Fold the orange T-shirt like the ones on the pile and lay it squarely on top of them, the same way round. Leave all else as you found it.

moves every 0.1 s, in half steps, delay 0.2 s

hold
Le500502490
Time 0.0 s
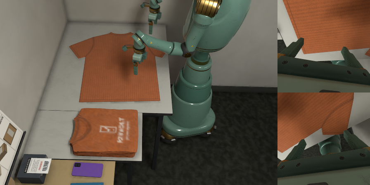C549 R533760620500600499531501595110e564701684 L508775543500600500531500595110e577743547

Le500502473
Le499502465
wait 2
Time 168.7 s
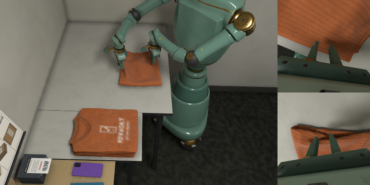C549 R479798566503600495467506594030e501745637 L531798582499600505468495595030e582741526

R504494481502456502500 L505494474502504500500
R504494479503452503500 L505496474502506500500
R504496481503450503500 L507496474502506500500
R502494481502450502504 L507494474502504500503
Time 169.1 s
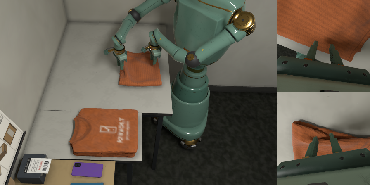C549 R479797564503600496448505585033e501745634 L532797579499600505470495595034e582741523

R502494479502448502500 L506496472502506500500
R501494477504444501500 L504498471502506500500
R503496477504442501500 L504496471502506500500
R503498477502442502503 L506496468502506500504
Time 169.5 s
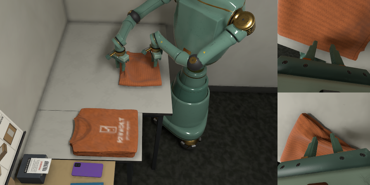C549 R479796560502600499420502560037e500745629 L533796573499600507474493596037e585742517

R504498479504442501500e504504471 L506498468500506500500
R502498479504440499500 L506498470500506500500
R504498479504438499500 L506498468502506500500
R504498479504438499504 L506500468502506502503
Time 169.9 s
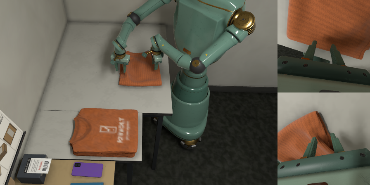C549 R479796556501600502403500525040e500744623 L534795567499600508478492597041e587741511

R503498477503438497500 L506500468502506502500
R504500479505438497500 L506500470502506500500
R504502479505438497500 L506500470502504500500
R504506479505440497500 L506502470502504502500
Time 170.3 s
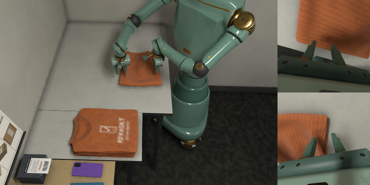C549 R480795550500600506404502473044e500744616 L535795560499600509483491598044e590742506

R504506479503440495500 L506504470502506502500
R506508480503440495500 L506508472502506500500
R504508481503442495500 L507508474502504500500
R502508481505444495500 L507508474502504502500
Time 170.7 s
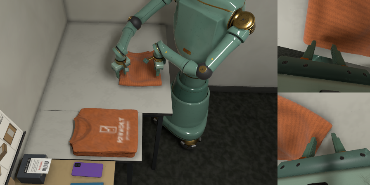C549 R480796545500599510426507433044e501743609 L537796553499599511487489599044e594742501

R501510484505446495500 L505508474502504502500
R503512483503448495500 L505510474502504500500
R501512485503450493500 L505512474502504500500
R501512487503452493500 L505512476502504502500
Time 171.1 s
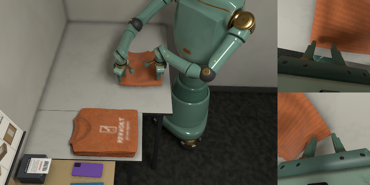C549 R481799541499599514460512409044e503742603 L538798547499599513490487599044e598743497

R502510489503456495500 L506508478502504502500
R502508489503462495500 L504506481
R501504494502476498500 L504504489500502500500
hold
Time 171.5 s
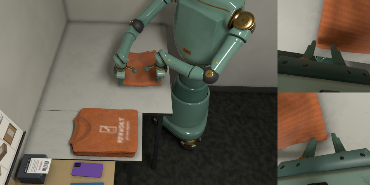C549 R481802537499599516496516401044e504741598 L539800542499599515494485599044e601743495

hold
hold
R505504505 L498506502
R510510510 L498514502
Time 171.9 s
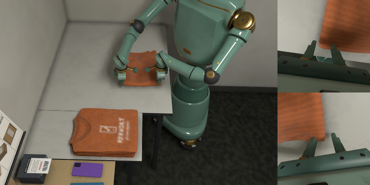C549 R481802536498599516507517402044e505741597 L539801541499599515494485599044e602744494

R509514514 L499520504502500500500
R507516513 L499524504
R506520507 L498524502
R505520503 L500522500
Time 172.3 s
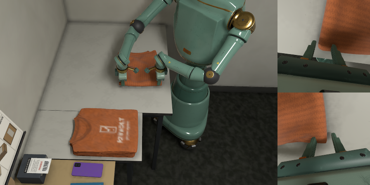C549 R483804538498599516506516402044e505742599 L539803541499599516494484599044e602745496

R502520502 L502520500
R502518502 L500518500
R502512502 L500510500
hold
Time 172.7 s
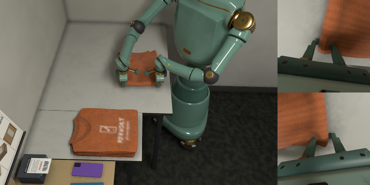C549 R483808539498599516506516402044e506744600 L539808541499599516494484599044e603747498

R500500500
hold
hold
hold
hold
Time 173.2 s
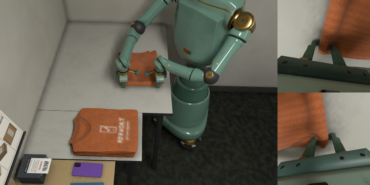C549 R483810539498599516506517402044e506744599 L539810541499599516494484599044e603747498

R500502502500502498500 L500502500498498500500
R500504502 L500504500
R502504500
R502504500
L500504500
R500504502500500500496 L500504500500500502496
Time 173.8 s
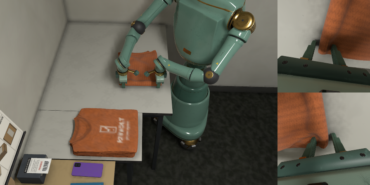C549 R483811540499599516505516402044e507744599 L539810541499599515494485599044e603747498

R501504504 L500504502
R501502504504500499495 L501504504502500500495
R499504506506500501500 L501504504504500499500
R499504504506500501496 L501504504506500501495
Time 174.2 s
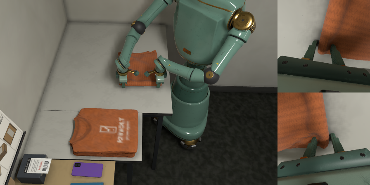C549 R483811540499599517505517402040e507744599 L539810542498599516494484598040e603748498

R499502506 L501504504506500501500
R499504506504500499495 L501504504504500501496
R500504508506500501500 L501502506504500499500
R501502506506500501495 L501504504506500499495
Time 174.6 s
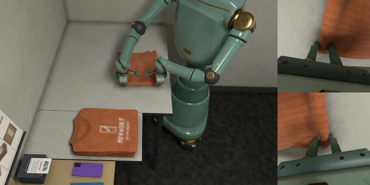C549 R483811541498598521505521402031e507744598 L539810543498598520494480598031e604748498

R499502506506500501500 L501504506506500501500
R499504506506500501495 L501502506504500501494
R500502508506500501500 L501502506506500499500
R500502510506500499494 L501504504506500499496
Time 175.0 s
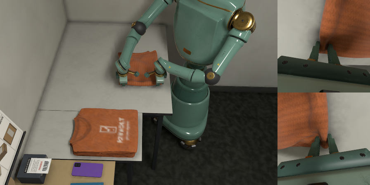C549 R483811542498597525506525403022e508743596 L538810544497597525494475597023e605749498

R500504508506500499500 L501504506506500501500
R500504508506500501495 L501504506504500501495
R500502508506500501500 L501504506504500499500
R498504509506500501496 L499502506506500499495
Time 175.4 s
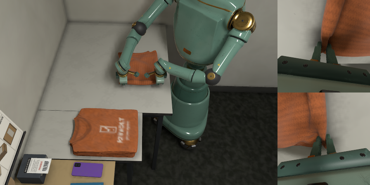C549 R483811543498596529506529404014e508743594 L538810545497596529494471596015e606749498

hold
R499504504 L500506502500500500495
L502506500500500500495
L502504500
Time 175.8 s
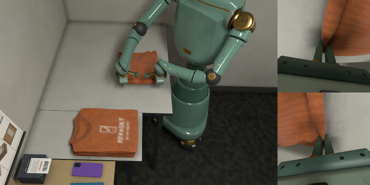C549 R483811543498595532506532406008e509742593 L538810546497595532494468594009e606750498

hold
hold
R499504504
L502506500
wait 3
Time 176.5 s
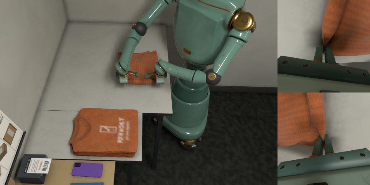C549 R483811543498595532506533406008e508742593 L538810546496594533494467594008e606750498

hold
R498504502
hold
hold
hold
hold
hold
hold
hold
hold
hold
hold
hold
hold
hold
hold
hold
R499506504
R499504504
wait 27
R498502502 L502502500
R498490502e508488498 L500492500e497484503
R498474502e512472498 L500476500e497464505
R498458502e512458498 L502460500e499452504
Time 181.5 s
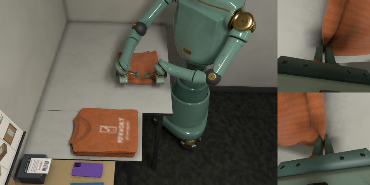C549 R483810544498595532506533406008e508742593 L538810546496594533494467594007e606750498

R500448502e510456498 L502448502e500448500
R502448500e510458498 L502448500e500450500
R500456500e510458498 L500456500e500454502
R500460502e509458496 L500460500e501456504
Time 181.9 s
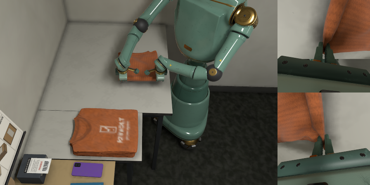C549 R483804544498595532506533406008e511735593 L538803546497595532494468595007e606741498

R500460502e511458496 L500460502e501456506
R500460500e511456494 L502460502e501456506
R500460500e509456494 L502460500e501456506
R500460500e509456496 L502460500e501456504
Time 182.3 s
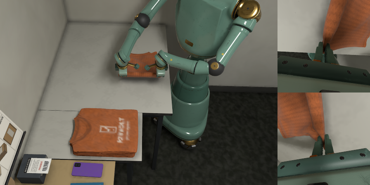C549 R483793544498595533506533406008e513726592 L538793546497595532494468594007e606731499

R502458500e509458496 L500460502e501456504
R502458500e511458494 L500460500e501456504
R500464502e512458491 L502464500e501458506
R500474502e514456489 L502472500e502462508
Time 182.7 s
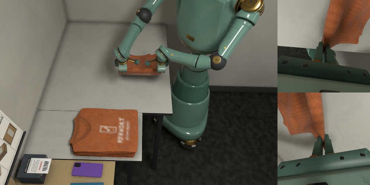C549 R483785544498595533506533406008e515716591 L538785546497595532494468594007e606721500

R502488500e510476490
R500496500e505494495
hold
hold
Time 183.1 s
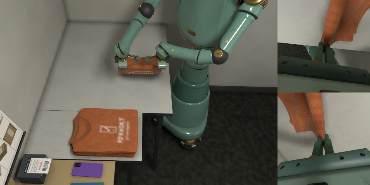C549 R483779544498595533506533406008e517708589 L538778546497595532494468594007e607714501

hold
hold
hold
hold
R500480500496506501500 L502478502496506499500
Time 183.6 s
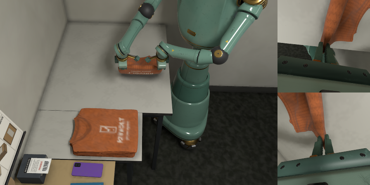C549 R483779544498595533506533406008e517708589 L538778546497595532494468594007e607714501

R500460502494510501500 L503458503491512498500
R499448504492506500500 L501448504489508498500
R498448502490502500500 L500450502489502498500
R500446500488500501500 L500448502489500498500
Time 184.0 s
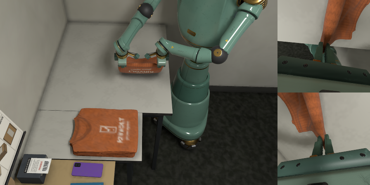C549 R483775544498595530502530405008e516710592 L538774546498596529498471596007e605712500

R502444502488500501500 L500446502487500499500
R500442502487502499500 L501444504485500499500
R499440504485500499500e480498529 L501442504485502499500
R500440502485500499500e465486538 L502442502484502499500
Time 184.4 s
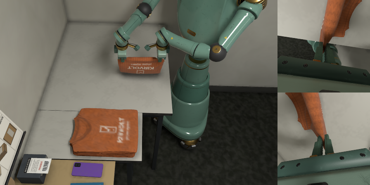C549 R483762544498598520501520402008e515713599 L538761546499598520499480598007e601706497

R500440500484500499500e455474540 L502442500484500499500
R500440500484500499500e454468542 L502440500483500497500
R500438502482500500500e459470539 L500438500481500498500
R502436500479502498500 L500436498479500498500
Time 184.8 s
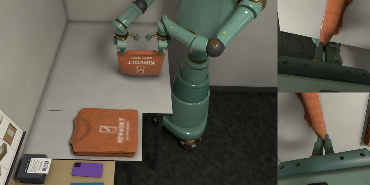C549 R483749544498600509501509400008e508711606 L539749547499600508499492600007e596697495

R502432500479502498500 L499432496477502499500
R500432498477502499500 L500432492475502499500
R498434498475504499500 L500434490475504499500
R500440498475504499500 L501440487475504499500
